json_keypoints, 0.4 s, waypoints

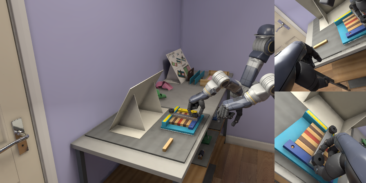R 483 41 78, 1 -1 -100, 97 -22 1, 13, tips 11 28 124, 20 66 125, 7 45 62, -10 43 56, -22 42 51. L 374 258 146, 17 -2 -99, -98 14 -17, 26, tips 15 -19 124, 15 -75 125, 7 -44 74, -10 -40 66, -22 -39 59. Base. Camera 617 1178 596, 15 -94 -32, -99 -15 -4
{"right": {"points": [482.7, 41.8, 197.8, 467.2, 44.6, 77.7, 499.5, 37.2, 77.9], "thumb": [11.1, 27.6, 123.6], "index": [19.7, 66.5, 125.0], "middle": [6.6, 45.0, 62.3], "ring": [-10.0, 42.9, 55.6], "little": [-21.9, 42.2, 50.6]}, "left": {"points": [353.6, 261.4, 264.3, 351.4, 261.6, 142.2, 396.4, 255.3, 150.0], "thumb": [15.0, -18.5, 124.2], "index": [15.2, -75.4, 125.1], "middle": [6.6, -43.7, 74.1], "ring": [-10.0, -40.5, 65.7], "little": [-21.6, -39.4, 59.5]}, "base": [0.0, 0.0, 0.000]}

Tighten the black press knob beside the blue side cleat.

{"right": {"points": [482.0, 41.6, 198.2, 464.8, 45.1, 78.0, 500.6, 36.4, 78.3], "thumb": [11.8, 24.7, 123.7], "index": [20.4, 69.8, 125.2], "middle": [6.6, 44.2, 62.8], "ring": [-10.1, 43.1, 55.4], "little": [-21.5, 42.2, 50.5]}, "left": {"points": [353.7, 261.6, 264.2, 351.6, 261.9, 142.0, 396.5, 255.6, 149.9], "thumb": [15.2, -18.5, 124.2], "index": [14.8, -75.6, 124.9], "middle": [6.6, -43.7, 74.2], "ring": [-10.0, -40.5, 65.8], "little": [-21.2, -39.3, 58.9]}, "base": [0.1, 0.1, 0.000]}
